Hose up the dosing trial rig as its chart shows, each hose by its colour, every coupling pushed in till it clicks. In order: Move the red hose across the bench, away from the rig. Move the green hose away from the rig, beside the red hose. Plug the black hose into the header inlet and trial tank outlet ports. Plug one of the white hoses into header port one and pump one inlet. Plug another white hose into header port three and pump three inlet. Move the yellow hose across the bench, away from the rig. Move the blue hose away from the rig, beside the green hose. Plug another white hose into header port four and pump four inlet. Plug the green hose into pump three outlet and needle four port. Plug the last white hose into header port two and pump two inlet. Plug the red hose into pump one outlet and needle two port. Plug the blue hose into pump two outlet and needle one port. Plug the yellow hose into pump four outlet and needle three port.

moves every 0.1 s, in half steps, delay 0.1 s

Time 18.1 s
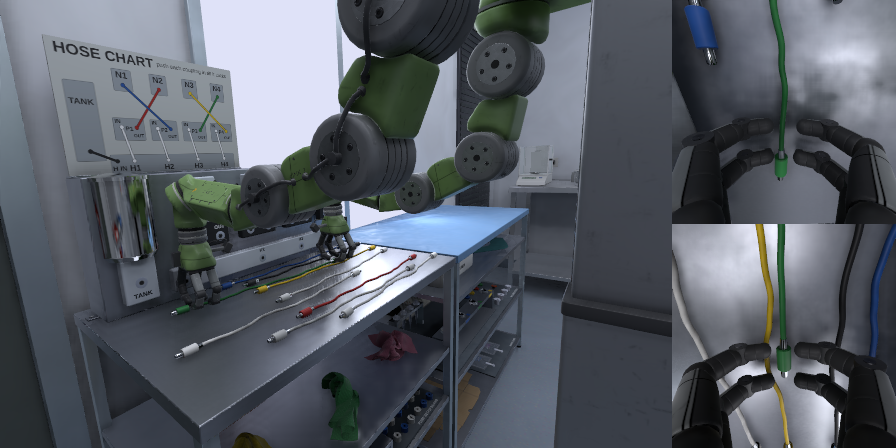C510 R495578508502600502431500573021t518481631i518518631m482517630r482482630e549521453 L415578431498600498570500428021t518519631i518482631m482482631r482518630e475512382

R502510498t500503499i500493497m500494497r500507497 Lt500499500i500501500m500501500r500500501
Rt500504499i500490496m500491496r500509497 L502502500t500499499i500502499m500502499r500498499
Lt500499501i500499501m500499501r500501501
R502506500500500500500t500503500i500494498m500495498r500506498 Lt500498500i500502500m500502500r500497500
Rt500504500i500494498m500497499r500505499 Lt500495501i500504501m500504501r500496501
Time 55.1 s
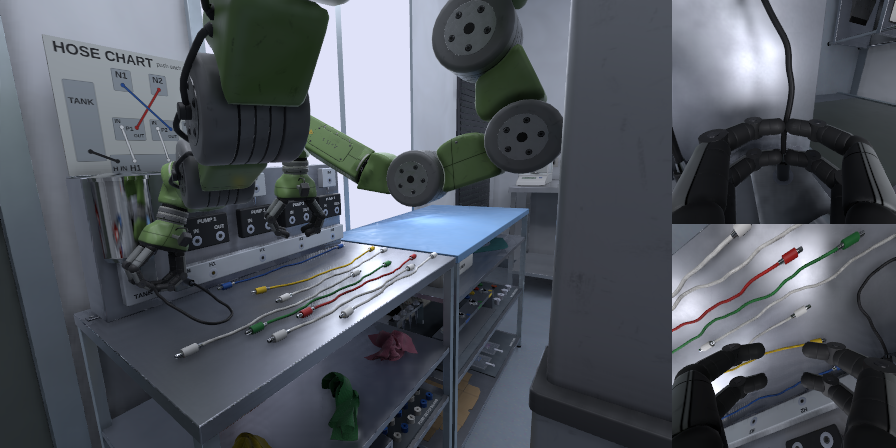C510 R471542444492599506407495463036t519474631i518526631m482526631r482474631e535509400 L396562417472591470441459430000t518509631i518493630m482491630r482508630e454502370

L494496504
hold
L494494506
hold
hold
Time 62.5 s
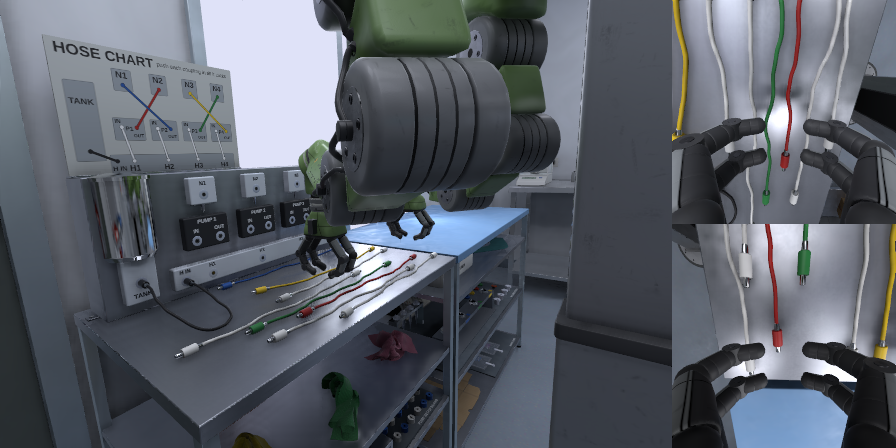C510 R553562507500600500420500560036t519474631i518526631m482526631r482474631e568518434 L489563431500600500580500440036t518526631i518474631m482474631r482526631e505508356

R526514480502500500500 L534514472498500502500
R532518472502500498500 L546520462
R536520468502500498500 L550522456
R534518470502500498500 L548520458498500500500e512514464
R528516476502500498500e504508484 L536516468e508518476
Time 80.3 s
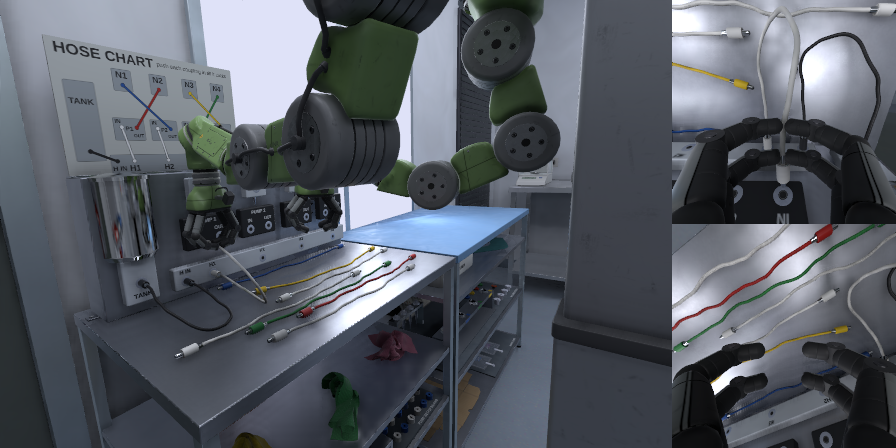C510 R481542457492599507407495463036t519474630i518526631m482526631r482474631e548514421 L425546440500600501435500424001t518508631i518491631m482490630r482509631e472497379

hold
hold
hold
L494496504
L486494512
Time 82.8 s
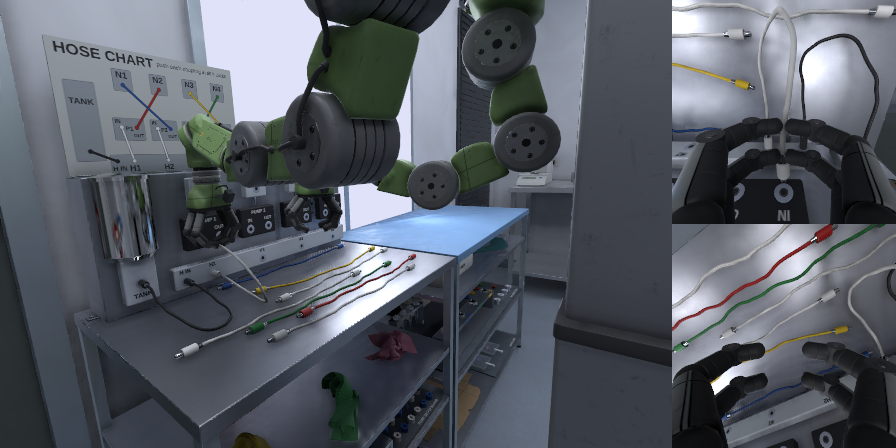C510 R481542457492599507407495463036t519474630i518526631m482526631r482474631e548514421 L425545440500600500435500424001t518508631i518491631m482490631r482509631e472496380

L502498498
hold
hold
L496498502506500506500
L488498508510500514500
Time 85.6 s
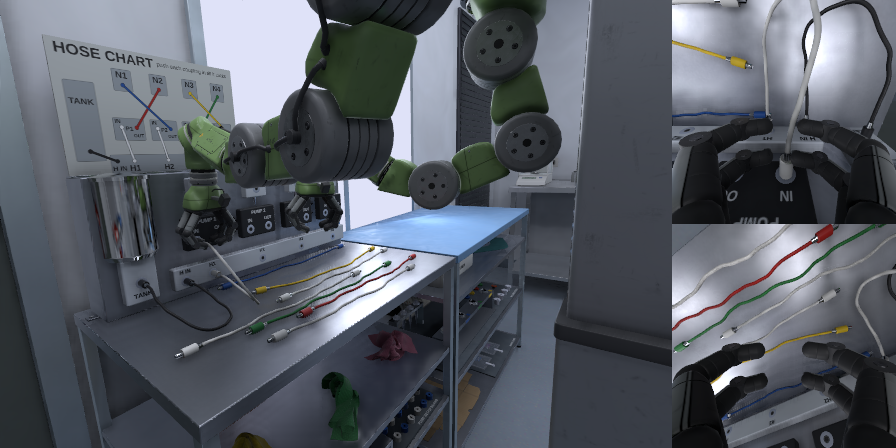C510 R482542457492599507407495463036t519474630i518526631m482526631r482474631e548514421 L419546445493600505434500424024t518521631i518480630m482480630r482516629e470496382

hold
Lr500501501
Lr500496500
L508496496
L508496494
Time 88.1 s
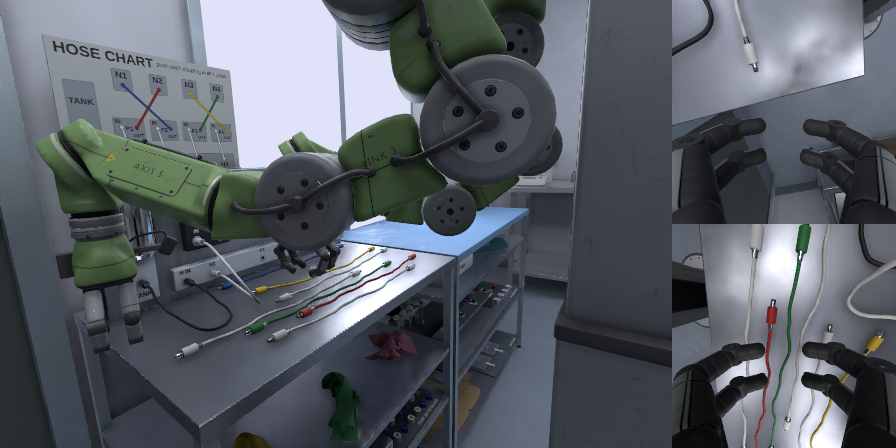C510 R479559423499600502416498555036t519474630i518526631m482526631r482474631e550525412 L417558355500600501559500420036t518526631i518474630m482474631r482525631e491509338

R498516472496522500500 L486520426498468502500
R500508482496514500500 L492512454498480502500
L498504480
R504500498 L502500494498498500500
hold
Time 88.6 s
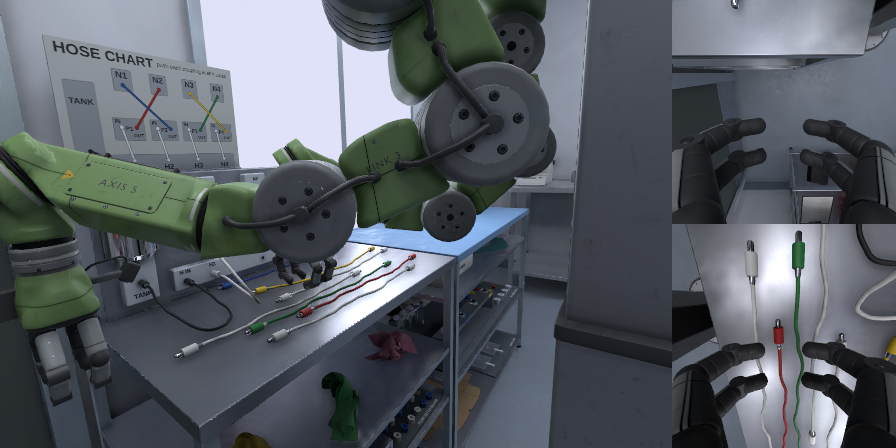C510 R478562417501600500425501566036t519474630i518526631m482526631r482474631e550527411 L414563341500600500575500433036t518526631i518474630m482474631r482525631e490511335

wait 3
L502498502
R502498502
L504498502
hold
R504500500
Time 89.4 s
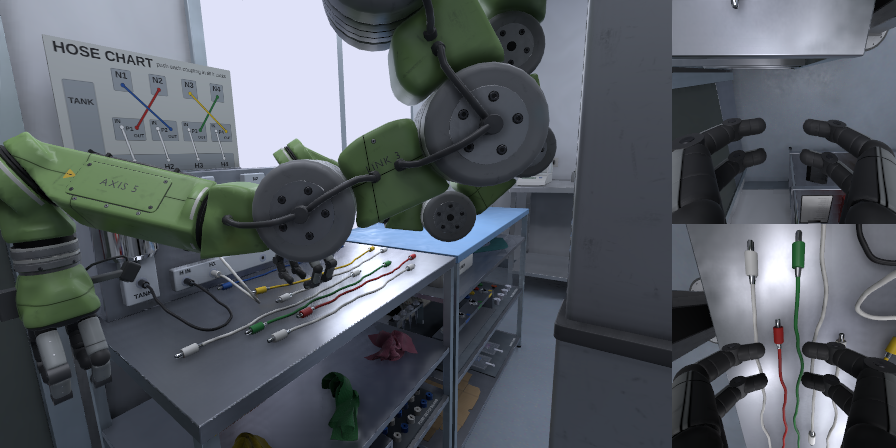C510 R478562417501600500425501566036t519474630i518526631m482526631r482474631e550527411 L414563341500600500575499434036t518526631i518474630m482474631r482525631e490511335

hold
B500497500
B500490500
B500479500
B500468500
R508498508500500502500 B500458500
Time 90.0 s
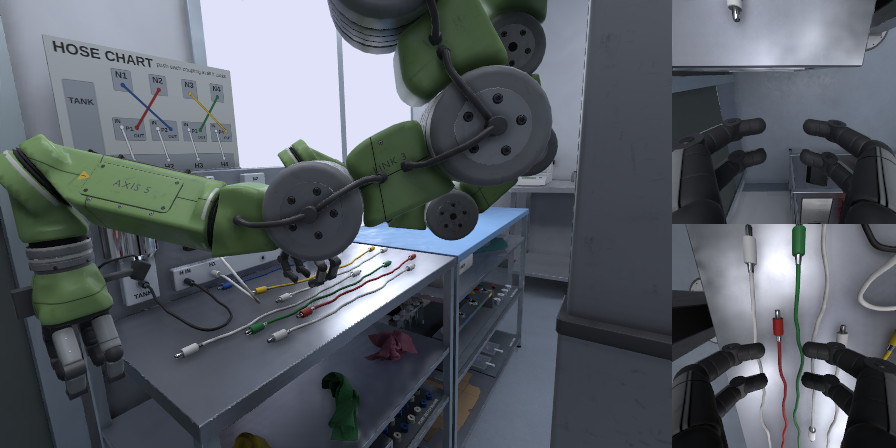C510 R481562421501600500425501566036t519474630i518526631m482526631r482474631e553528415 L417563345501600500575500434036t518526631i518474630m482474631r482525631e493511338

B500450500
B500444499
B500439499
B500436500
B500435500
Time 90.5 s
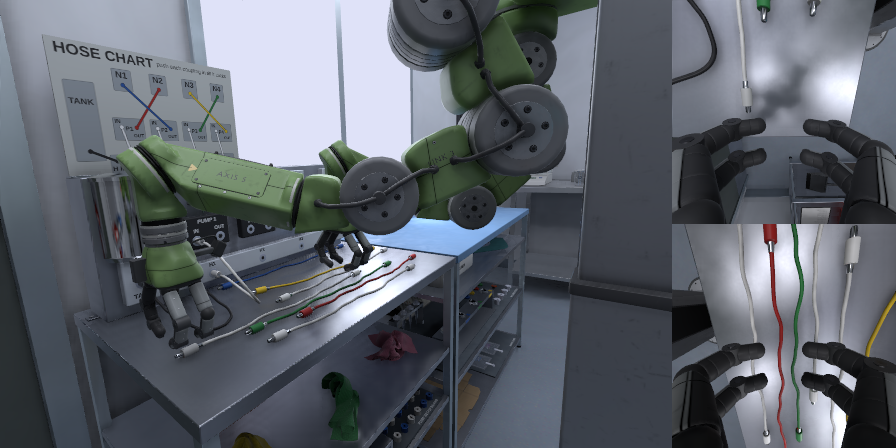C510 R501562445500600500425500566036t519474630i518526631m482526631r482474631e571528436 L437563369500600500575500433036t518526631i518474630m482474631r482525631e511511360

B500436500
B500439500
B500444500
B500450500
B499458500
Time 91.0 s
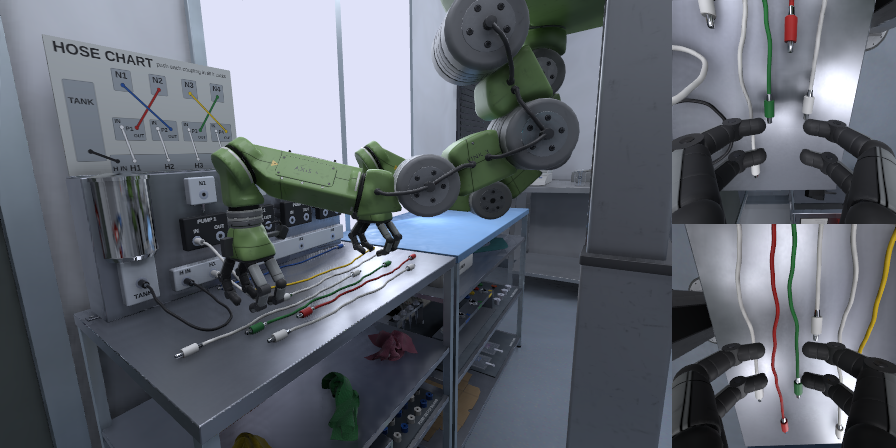C510 R523562471500600500425500566036t519474630i518526631m482526631r482474631e592528462 L459562395500600500575500433036t518526631i518474630m482474631r482525631e532511386

B499467500
B500478499
B500489500
hold
hold
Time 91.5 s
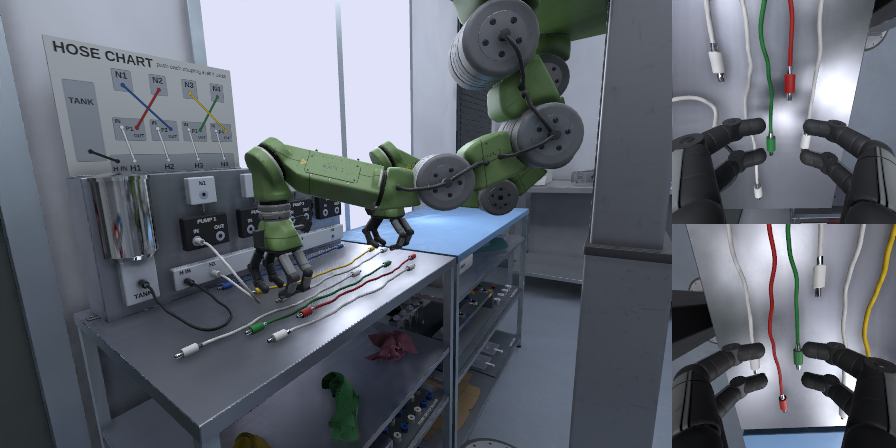C510 R531562481500600500425500566036t519474630i518526631m482526631r482474631e602528474 L467562405500600499575500433036t518526631i518474630m482474631r482525631e543511398

hold
hold
hold
R506500502
R512504496 L510504496
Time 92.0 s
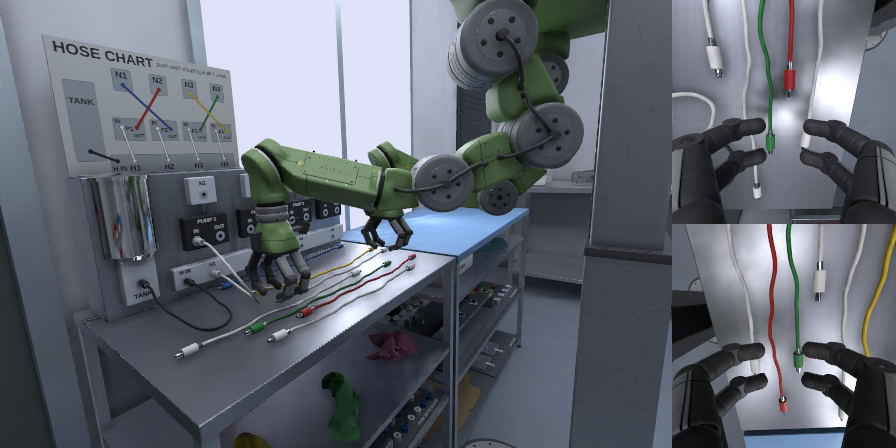C510 R531562480500600500425500566036t519474630i518526631m482526631r482474631e602528474 L467563404500600500575500433036t518526631i518474630m482474631r482525631e543511397

R520510486 L516512490
R536522476502500498500 L528520482498500502500
R546528470504500498500e544514492 L536526478
R542524474e540508494 L534522480498500502500
R528516482500500498500 L524514488498500502500
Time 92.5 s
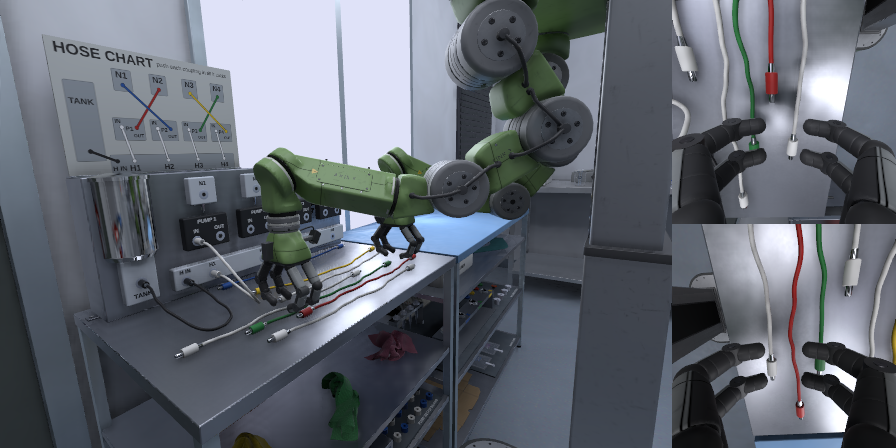C510 R538567475501600502425500566036t519474630i518526631m482526631r482474631e609531472 L473568400500600499575500433036t518526631i518474630m482474631r482525631e549514397

R514508492500500498500 L512508496
hold
L500500500
hold
hold
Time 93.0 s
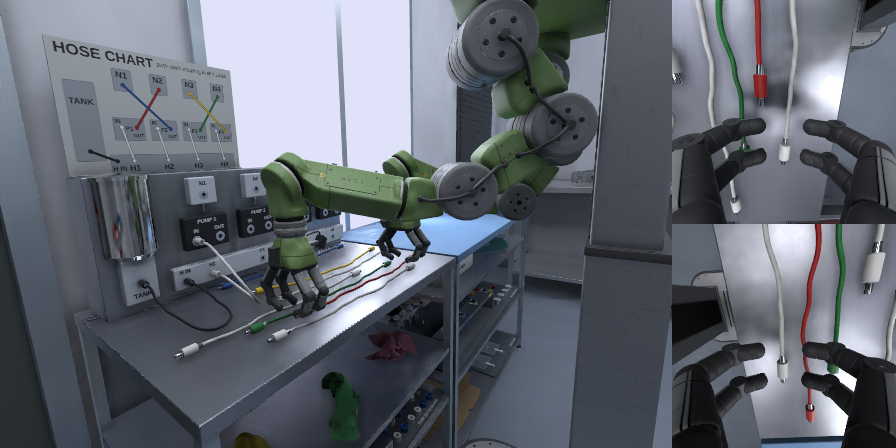C510 R541569473502600502425500567036t519474630i518526631m482526631r482474631e613531472 L474569399499600498575500433036t518526631i518474630m482474631r482525631e552515396

R504500500
L504498498
hold
hold
hold
R502506498t500507500i500495500m500495500r500505500 L502506498t500493500i500505500m500505500r500495500
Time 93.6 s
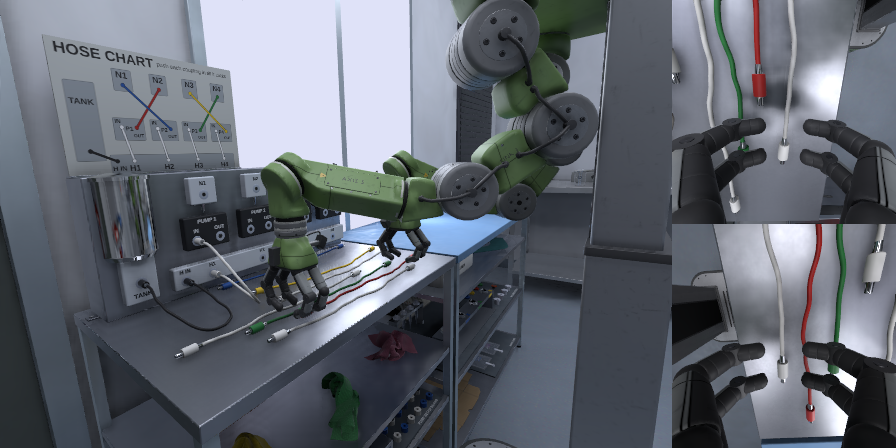C510 R541569473502600502425500567036t519474630i518526631m482526631r482474631e613531472 L475569399499600498575500433036t518526631i518474630m482474631r482525631e552515396

R500516496 L502514496
R500524492i500495500m500495500r500505500 L500524494t500494500m500505500r500495500
R500530492i500495500m500495500r500505500 L498530494500500502500i500505500m500505500r500495500
R500530494i500495500m500495500r500505500 L498530496i500505500m500505500r500496500
R502526498t500501500 L502526498t500499500
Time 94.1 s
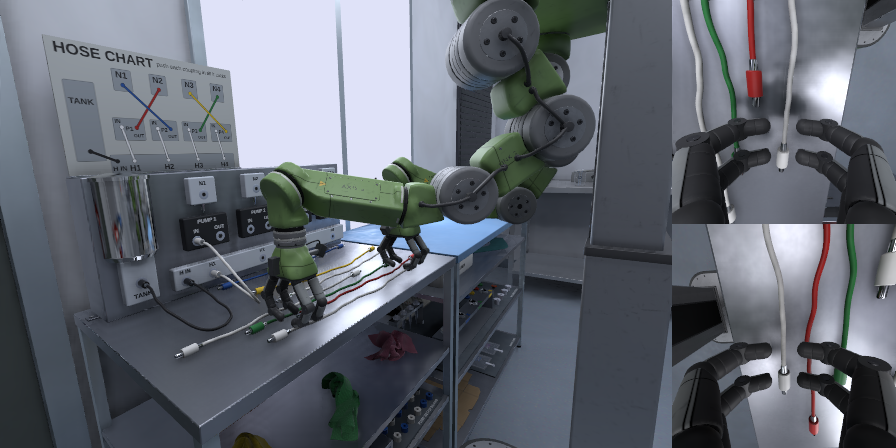C510 R540574472502600502425500567024t519481631i518521631m482521631r482479631e613534471 L474574398499600498575500433024t518519631i518479630m482479631r482520631e552517396

R502520500t500498500i500499500m500499500r500501500 L504520500t500502500i500501500m500501500
R502514500t500501499i500496498m500496498r500504498 L502512500t500499499i500504499m500504498r500495498
Rt500501500i500499500m500499500r500501500 L502506500t500501500i500501500m500501500r500499500
Ri500498499m500497499r500502499 Lt500498499i500504498m500504498r500496498
Rt500503499i500494498m500495498r500505498 L502500500t500495499i500506498m500506498r500495498
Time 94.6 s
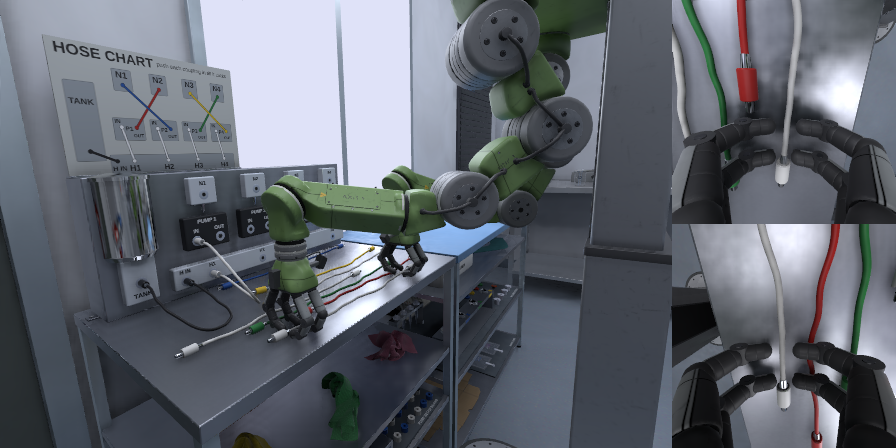C510 R540579472501600502425500567019t519482630i518516629m482516630r482484630e613536471 L474579398498600498575500433018t518519630i518484630m482484630r482515630e552519396

Rt500502500i500498501m500498500r500502501 Lt500494498i500508497m500508497r500492497
Rt500505500i500497502m500496501r500503501 Lt500495498m500507497r500493497
Ri500497502m500497502r500503502 Lt500496499i500505498m500506498r500494498
Rt500504501m500496501r500504501 Lt500497500i500504499m500506498r500494498
Rt500504500i500496501m500495500r500505500 Li500503500m500505499r500495499
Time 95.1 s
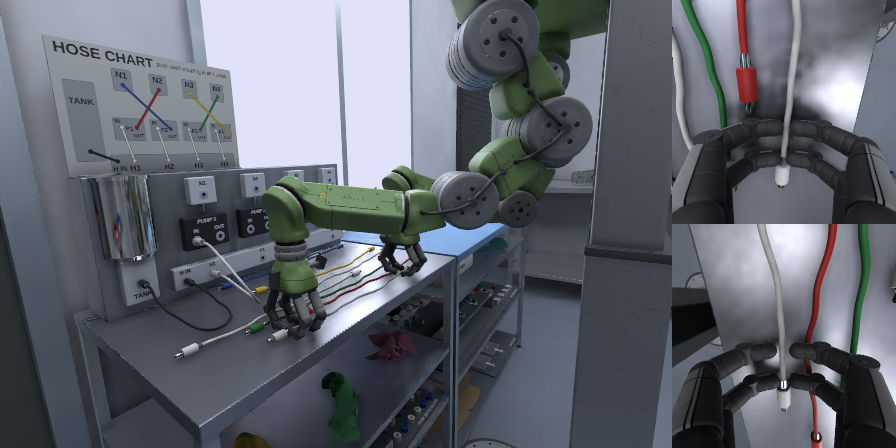C510 R540579472501600502425499567011t519486630i518513630m482512630r482487630e614536471 L474580398498600498575500433005t518513628i518492627m482490628r482510628e552519396

Rt500504501i500496501m500499500r500500499 Lt500499501i500501501m500503500r500497500
Rt500504500i500496500r500500499
Rt500504500i500495500
Rt500505500i500499500 Lr500496499
Lt500498500m500504499
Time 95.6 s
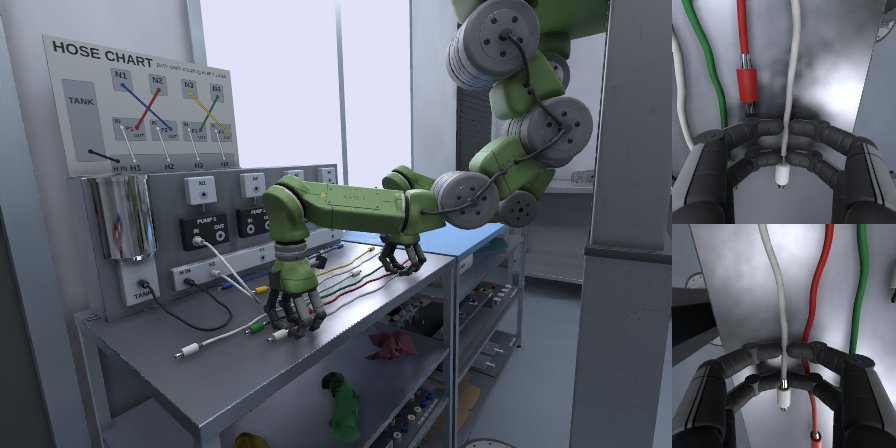C510 R540579472501600502425499567003t519492631i518510631m482510631r482489631e613536471 L474579398498600498575500433004t518511629i518492629m482490629r482510629e552519396

Rt500505499
Rt500502498i500495498m500496498r500504499 Li500502500
Rt500503497i500491496m500492496r500507497 Li500503499r500495498
Rt500505495i500488494m500489494r500510495 Lr500496499
Lt500498499m500505498r500495498
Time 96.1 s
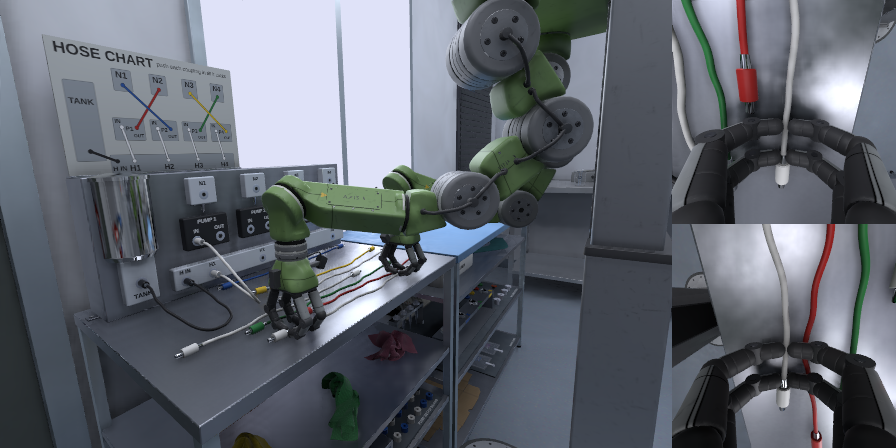C510 R540579472501600502425499567001t519494631i518511631m482510631r482490631e614536471 L474579398498600498575500433003t518511630i518492630m482490630r482510630e552519396

Li500504498m500506498r500494498
Lt500497498m500507497r500493497
Lt500496498i500506497m500508497r500492497
Rt500503497i500493496m500494496r500506496 Lt500495498i500507497m500509496r500491496
Rt500496499i500500499m500501498r500499499
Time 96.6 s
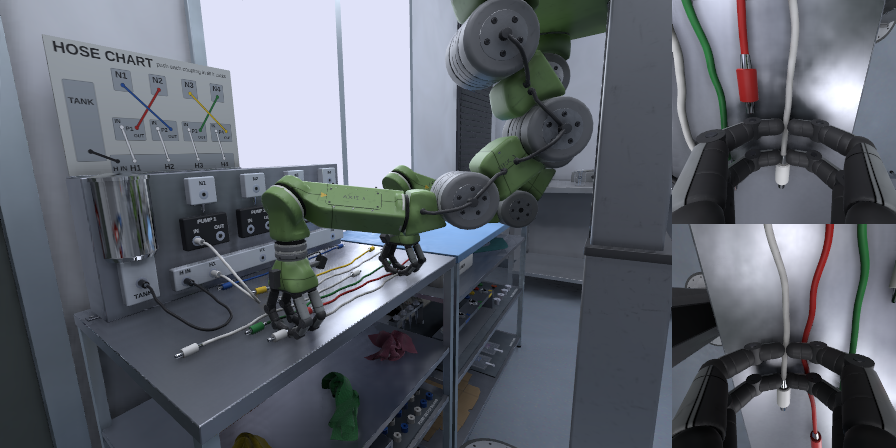C510 R540579472501600502425499567000t519494631i518510630m482509631r482490630e613536471 L474579398498600498575500433002t518510630i518492629m482490630r482509630e552519396

Rt500490500i500507500m500508500r500493500 Li500507496r500490495
Rt500489501i500508501m500509500r500492501 Lt500495497m500510496
Rt500491501i500509502m500509501r500492501
R504502500t500497500i500508502r500496500
Ri500507502r500499500
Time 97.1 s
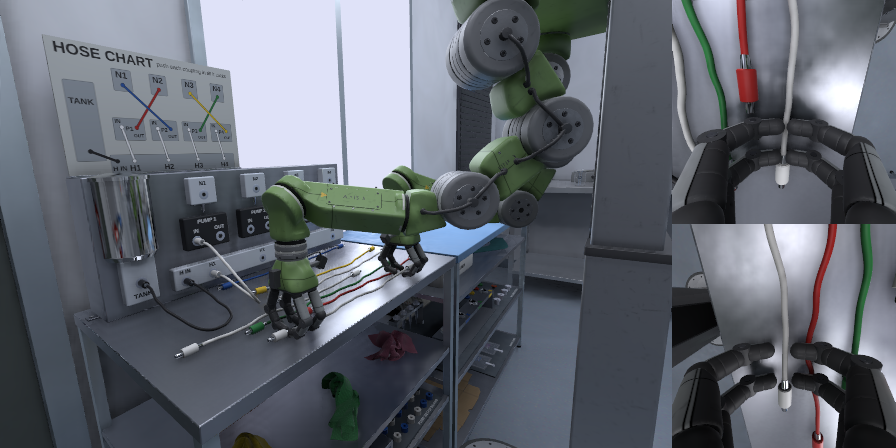C510 R540579472501600502425500567017t519483631i518515629m482517630r482483631e614536471 L474579398498600498575500433001t518510630i518493630m482491630r482509630e552519396

Rm500501500
Rm500499500
Rt500498500i500505502m500501500r500499500
R502494500t500493500i500511502m500506500r500493500
R502484500t500492500i500513501m500507500r500492500
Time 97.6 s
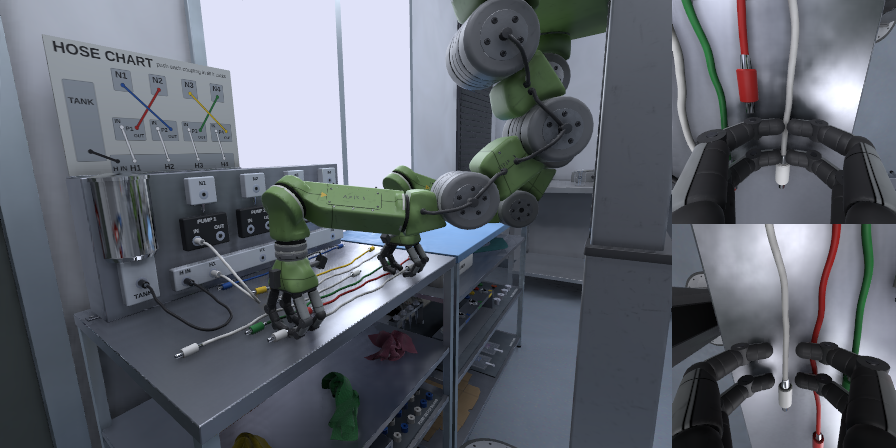C510 R540579472501600502425500566022t519482631i518520630m482519631r482482631e614536471 L474579398498600498575500433001t518510630i518493630m482491630r482509630e552519396

R502470500i500509500
R502458500i500500499
R502462500i500496499
R502472500
R502486500i500497500
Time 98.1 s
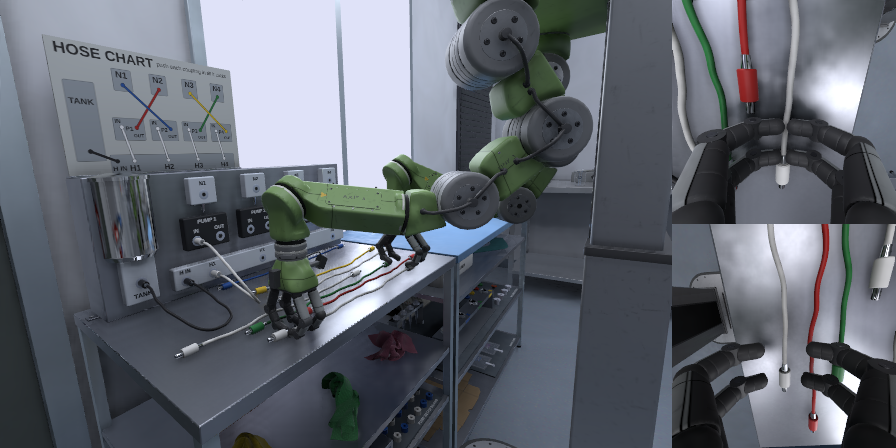C510 R540571472501600502425500566039t519474631i518529631m482526631r482474631e612533471 L474579398498600498575500433001t518510630i518493630m482491630r482509630e552519396

hold
hold
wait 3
R502500498
hold
hold
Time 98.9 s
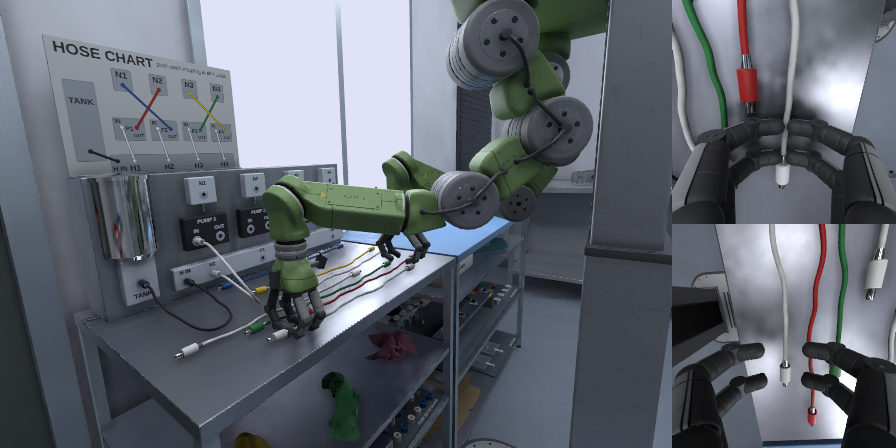C510 R540569472502600502425500567036t519474631i518526631m482526631r482474631e612532471 L474579398498600498575500433001t518510630i518493630m482491630r482509630e552519396

R508506508500502500500t500501500i500498500m500498500r500502500
R516514516500506500500t500505500i500495500m500495500r500505500
R518522520500508500500m500495500
R516526516500506500500i500495500m500495500r500505500
R514524506t500502500i500496500m500496500r500505500
